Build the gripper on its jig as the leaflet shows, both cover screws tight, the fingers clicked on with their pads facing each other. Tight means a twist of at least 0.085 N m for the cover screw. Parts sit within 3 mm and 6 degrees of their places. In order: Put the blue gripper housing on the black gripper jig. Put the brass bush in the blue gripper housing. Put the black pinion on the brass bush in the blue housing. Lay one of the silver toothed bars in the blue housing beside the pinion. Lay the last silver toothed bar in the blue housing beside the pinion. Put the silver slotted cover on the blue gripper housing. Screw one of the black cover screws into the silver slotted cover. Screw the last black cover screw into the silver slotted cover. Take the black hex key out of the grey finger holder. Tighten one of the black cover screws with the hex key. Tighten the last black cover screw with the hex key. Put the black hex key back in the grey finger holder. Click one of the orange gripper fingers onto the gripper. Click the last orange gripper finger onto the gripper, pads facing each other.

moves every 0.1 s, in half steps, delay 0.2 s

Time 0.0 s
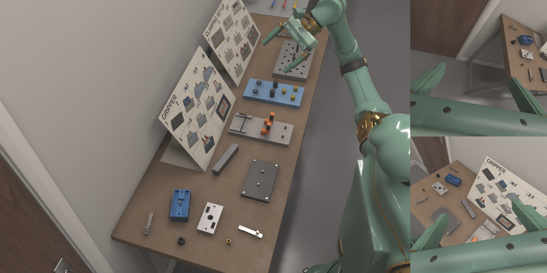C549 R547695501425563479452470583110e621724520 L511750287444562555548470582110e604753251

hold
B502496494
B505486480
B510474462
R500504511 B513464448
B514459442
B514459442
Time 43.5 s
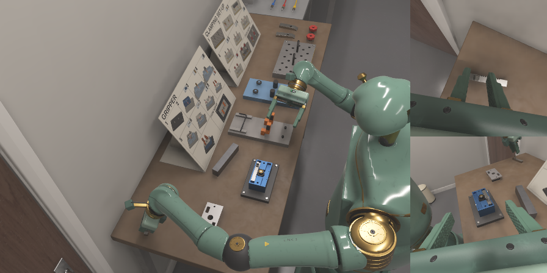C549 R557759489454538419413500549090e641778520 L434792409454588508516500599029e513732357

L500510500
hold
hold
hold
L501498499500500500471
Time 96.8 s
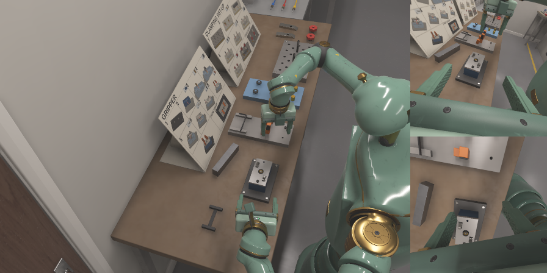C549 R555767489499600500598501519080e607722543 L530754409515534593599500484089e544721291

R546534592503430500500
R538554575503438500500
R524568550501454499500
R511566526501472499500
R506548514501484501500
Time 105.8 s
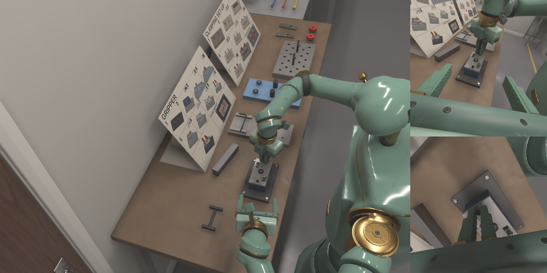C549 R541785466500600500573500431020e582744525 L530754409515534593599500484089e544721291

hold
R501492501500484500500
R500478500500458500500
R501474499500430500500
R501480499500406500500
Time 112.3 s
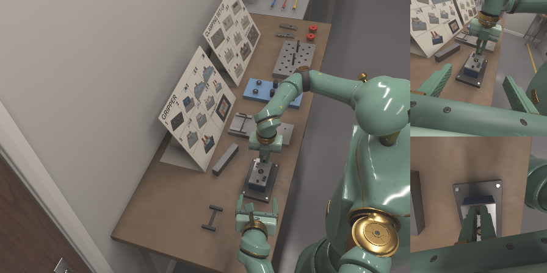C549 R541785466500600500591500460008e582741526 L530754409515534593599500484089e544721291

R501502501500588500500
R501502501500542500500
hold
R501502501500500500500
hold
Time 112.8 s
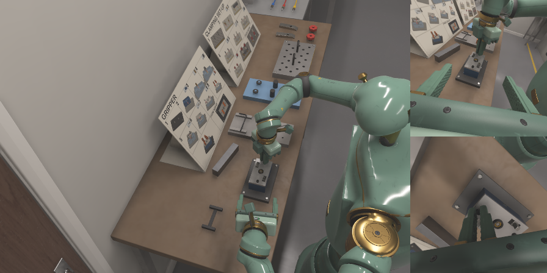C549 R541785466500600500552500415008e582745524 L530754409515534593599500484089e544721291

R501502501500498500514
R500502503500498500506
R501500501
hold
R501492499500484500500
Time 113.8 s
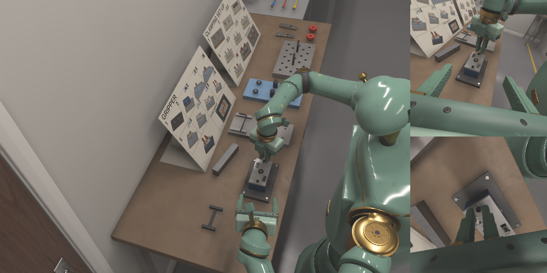C549 R541782466500600500587500450014e581739526 L530754409515534593599500484089e544721291

R501498499501384501500
R501498499500384500500
R501498499500384500500
R500498500500386500500
R500498500500384500500
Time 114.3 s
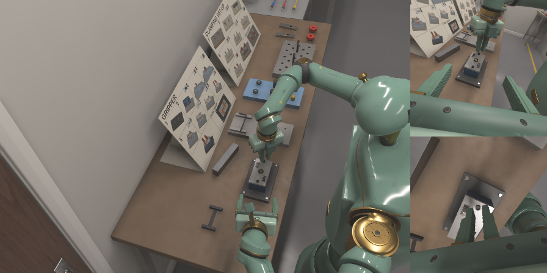C549 R541781466500600500585500552014e580729528 L530754409515534593599500484089e544721291

R500498500500384500500
R501498499501386501500
R501500499500386503500
R501500499500386500500
R501498501500386500500
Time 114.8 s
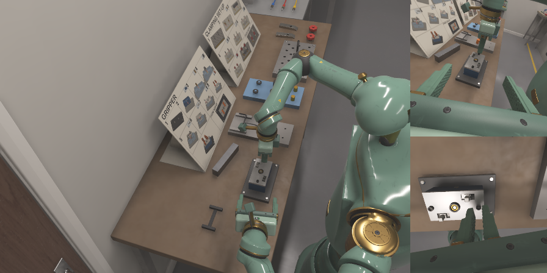C549 R541781466500600500494500600014e579721528 L530754409515534593599500484089e544721291

R500498500500384500500
R500498500500386500500
R500498500500384500500
R501498499500384500500
R501500499500386500500
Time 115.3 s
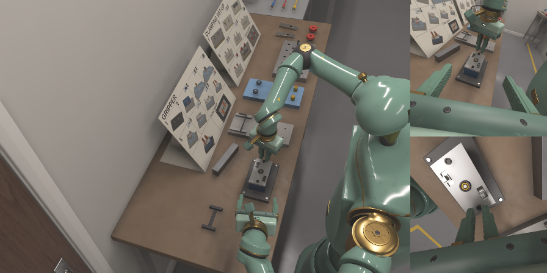C549 R541781467500600500410500543014e579713527 L530754409515534593599500484089e544721291

R500500500500384500500
R500498500500386500500
R501498499499384501500
R501498499500384503508
R501500501501384501500
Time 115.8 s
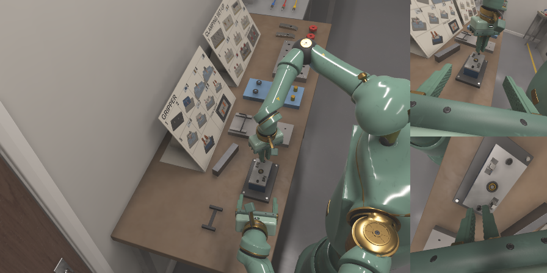C549 R541781466500600500419500441014e578707526 L530754409515534593599500484089e544721291

R500502500503392500500
R501504499501400499500
R501510499500426500500
R501518501500466500500
R500518500
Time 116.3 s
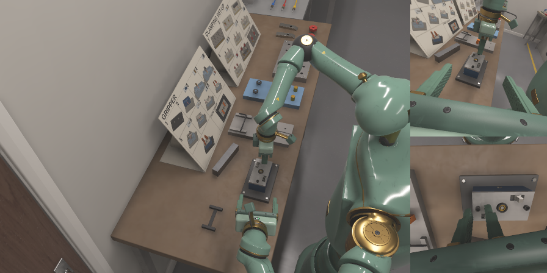C549 R541783466500600500499500400022e578703524 L530754409515534593599500484089e544721291

R500510500500500500500
R500504500500500500478
hold
hold
hold
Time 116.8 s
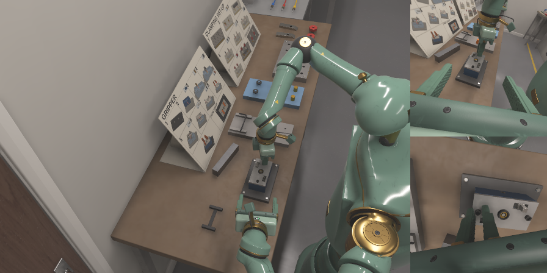C549 R541785467500600500503500400009e577705524 L530754409515534593599500484089e544721291

R501498499500528500500
R501498499500574500500
R501498499499606501500
R500498500499616501500
R501498501499618499500
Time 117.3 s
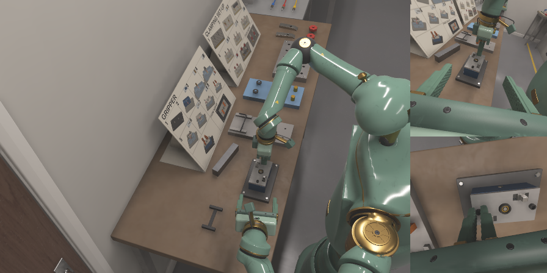C549 R541785466500600500457500410009e577707525 L530754409515534593599500484089e544721291

R501498501499618499500
R501498501500620500500
R501498501500620500500
R501498499500620500500
R503498500500618500500
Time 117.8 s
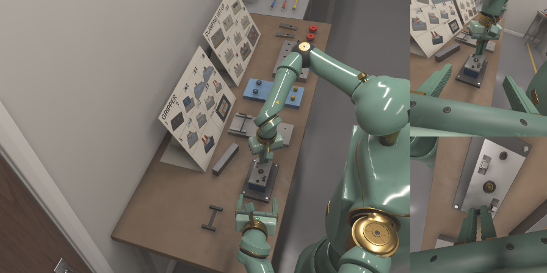C549 R541785466500600500400500498009e578713527 L530754409515534593599500484089e544721291

R503498500499618501500
R501498501497620500500
R501498501499618499500
R501498501499618499500
R501498501500618500500e503536500
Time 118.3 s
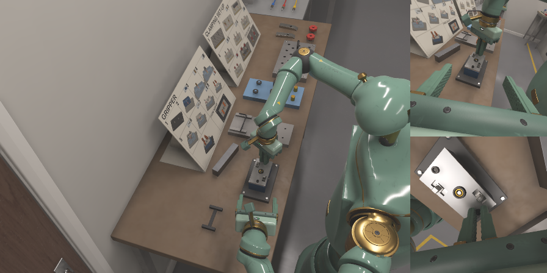C549 R541785466500600500453500588009e579721528 L530754409515534593599500484089e544721291

R501500501500620500500
R501500501500620500500
R503500500499618499500
R503500500499618499500
R501500501499618499500
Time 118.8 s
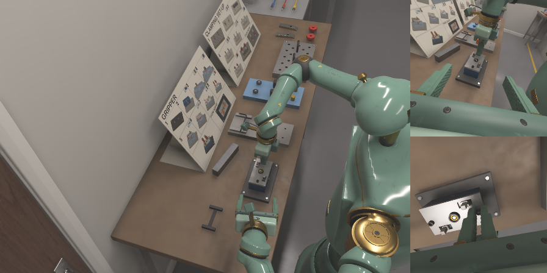C549 R541786466500600500558500581009e580730528 L530754409515534593599500484089e544721291

R501500501499620499500
R501500501500618500500
R501500501500620500500
R501500501499618499500e503524494
R501500501499618499500
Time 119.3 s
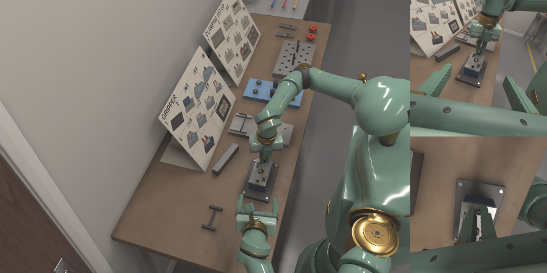C549 R541786466500600500599500484009e581739526 L530754409515534593599500484089e544721291

R501500501500618500500
R501500501500592500500
R501500501500546500500
hold
hold
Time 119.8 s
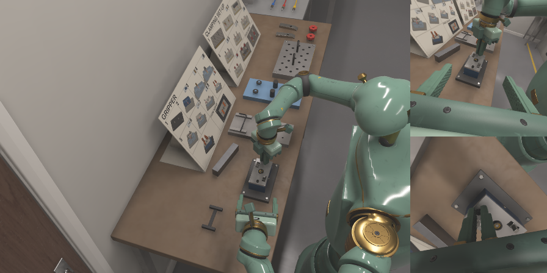C549 R541786466500600500552500415009e582745525 L530754409515534593599500484089e544721291

R501500501500498500514
R501500501500498500505
R500498500500492500500
R501486499500470500500
R501478499500442500500
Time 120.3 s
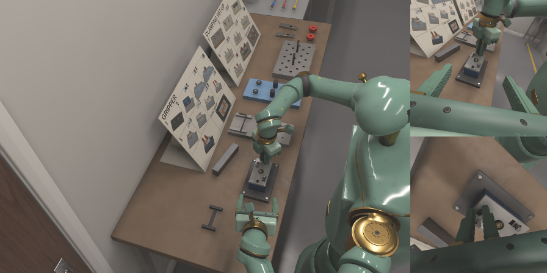C549 R541786467500600500553500415014e582745525 L530754409515534593599500484089e544721291

R501480499500412500500
R501486499500392500500
R500492500500384500500
R500498500501382501500
R501500499501384501500
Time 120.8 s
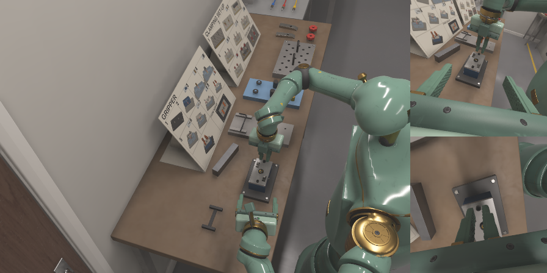C549 R541782466500600500598500481014e581735527 L530754409515534593599500484089e544721291

R501498499500384500500
R500498500500384500500
R500498500500384500500
R500498500501384501500
R501498499501384501500
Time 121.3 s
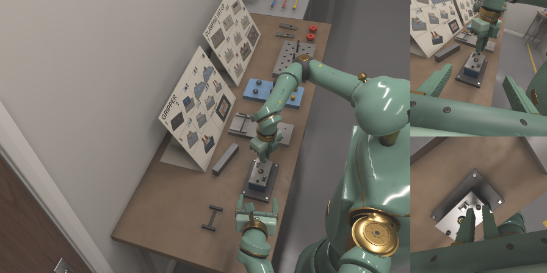C549 R541782466500600500562500578014e580726528 L530754409515534593599500484089e544721291

R501498499500384500500
R501498499500382500500
R500500500500384500500
R500500500500384500500
R500498500500384500500
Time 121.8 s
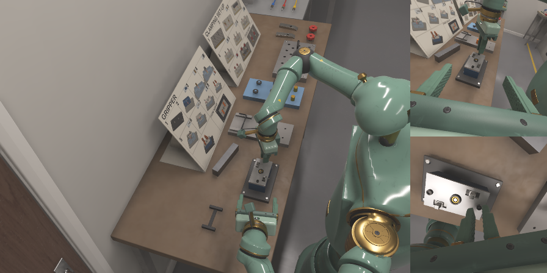C549 R541782466500600500459500591014e579718528 L530754409515534593599500484089e544721291

R501498499499382501500
R501498499499382501500
R501498501501384501500
R500498500501384501500
R501500499500382500500
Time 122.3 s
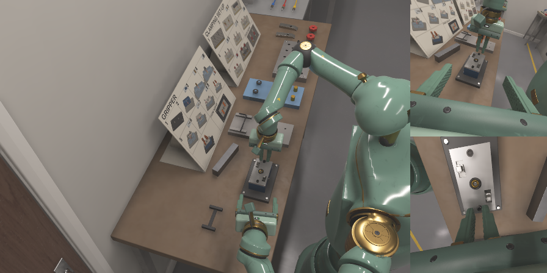C549 R541782466500600500400500506014e579711527 L530754409515534593599500484089e544721291

R501500499500382500500
R500498500501384501508
R500498500501384501500
R501500499500384500500
R503502500501392499500
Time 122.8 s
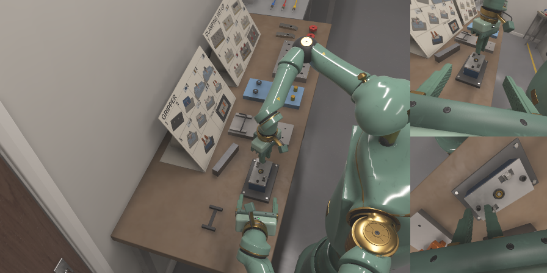C549 R541782466499600500448500415022e578705525 L530754409515534593599500484089e544721291

R500508500501408501500
R500514500500444500500
R501518501
R500514500500498500500
R500506500501502501478
